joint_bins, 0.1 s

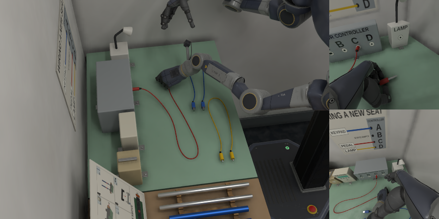R joints 54 75 -40 96 71 -102 66, 517 -259 320, 5 61 -79, 88 -41 -26, 96, tips 15 -12 123, 21 106 124, 4 106 125, -13 107 122, -28 104 102. L joints -39 59 -43 30 3 -49 90, 556 -289 -3, 6 -44 -90, -99 -12 0, 15, tips 17 -26 106, 17 -68 108, 6 -43 74, -10 -40 66, -21 -39 60. Torso joints 530. Base. Camera 718 954 1306, -7 -63 -77, -99 14 -2

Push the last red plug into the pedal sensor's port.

128 128 128 128 128 128 128 255 128 128 128 128 128 128 128 128 128 128 128 128 128 128 128 128 128 128 128 128 128 128 39 128 128 128 128 129 128 128 128 128 128 128 128 128 128 128 128 128 128 128
